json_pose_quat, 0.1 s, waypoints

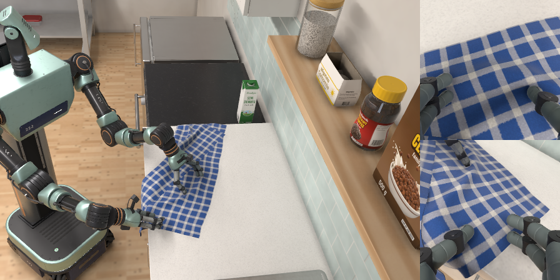R 735 -16 934, 39 76 -52, 91 -23 35, 39, tips 0 -28 145, 12 28 147, -12 28 147. L 724 212 929, 60 10 -80, 7 -100 -7, 90, tips 0 54 145, 12 -53 147, -12 -53 147. Camera 1348 -701 2194, -38 62 -68, 80 59 9
{"right": {"position": [0.735, -0.016, 0.934], "rotation": [0.162, -0.631, -0.600, -0.463], "gripper": 0.039, "thumb": [0.000, -0.028, 0.145], "index": [0.012, 0.028, 0.147], "middle": [-0.012, 0.028, 0.147]}, "left": {"position": [0.724, 0.212, 0.929], "rotation": [0.043, -0.947, -0.024, -0.317], "gripper": 0.090, "thumb": [0.000, 0.054, 0.145], "index": [0.012, -0.053, 0.147], "middle": [-0.012, -0.053, 0.147]}}

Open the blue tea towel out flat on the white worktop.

{"right": {"position": [0.742, -0.014, 0.931], "rotation": [0.161, -0.633, -0.599, -0.463], "gripper": 0.041, "thumb": [0.000, -0.029, 0.145]}, "left": {"position": [0.728, 0.214, 0.926], "rotation": [0.044, -0.948, -0.022, -0.314], "thumb": [0.000, 0.053, 0.146], "middle": [-0.012, -0.052, 0.147]}}
